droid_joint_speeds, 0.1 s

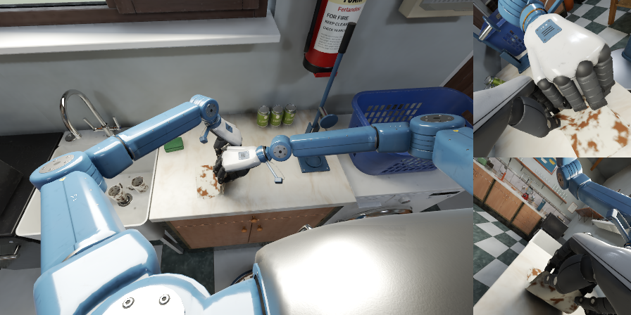R joints 61 24 -100 97 93 -14 -39, 550 198 1013, 3 41 -91, 0 91 41, 0, tips 21 55 177, 31 77 178, 5 75 178, -18 71 173, -39 73 155. L joints 57 43 -75 93 81 -67 -46, 671 193 1009, -1 27 -96, 1 96 27, 0, tips 22 -52 177, 32 -75 179, 5 -72 179, -18 -70 173, -39 -73 155. Torso joints 651. Camera 122 185 1791, 56 -5 -82, -9 -100 0

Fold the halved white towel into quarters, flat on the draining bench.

[-0.68, 0.20, 0.63, -0.14, 0.85, -0.26, -1.46, 1.00, 0.000, 0.000, 0.000, 0.000, 0.000, 0.000, 0.000, 0.000, 0.000, 0.000, 0.000, 0.000, 0.000, 0.000, 0.000, 0.00, -0.28, -0.16, -0.15, -0.30, -0.04, 0.26, 1.00, 0.000, 0.000, 0.000, 0.000, 0.000, 0.000, 0.000, 0.000, 0.000, 0.000, 0.000, 0.000, 0.000, 0.000, 0.000, 0.004]
